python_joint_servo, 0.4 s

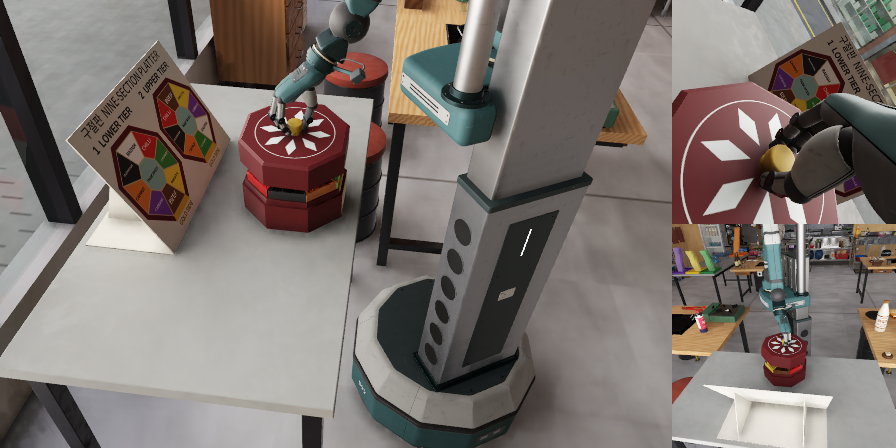R joints -77 24 136 -16 -10, 152 426 205, 10 -4 -99, 10 99 -3, 22, tips 16 27 124, 25 64 125, 7 64 125. Torso joints 737. Base. Camera -759 750 793, 68 -32 -67, -40 -92 3
arm.servo_j([-1.337, 0.414, 2.376, -0.275, -0.171])
arm.gripper.move(0.022)
arm.move_thumb(0.016, 0.027, 0.124)
arm.move_index(0.025, 0.064, 0.125)
arm.move_middle(0.007, 0.064, 0.125)
torso.move(0.737)
base.move(0.000, 0.000, 0.000)

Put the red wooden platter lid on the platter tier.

arm.servo_j([-1.338, 0.500, 2.367, -0.352, -0.163])
arm.gripper.move(0.007)
arm.move_thumb(0.019, 0.053, 0.116)
arm.move_index(0.022, 0.051, 0.121)
arm.move_middle(0.006, 0.052, 0.120)
